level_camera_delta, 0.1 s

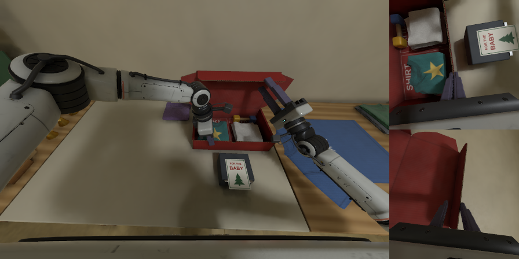R 271 272 450, -39 -30 87, -1 -95 -32, 39. L 75 479 331, 25 97 0, -3 1 -100, 3. Base. Head 0 50. Camera 550, 0 77 64, 100 0 0

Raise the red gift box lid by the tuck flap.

R508505483495500500499 L500499500499500500497 B500500500 E500500
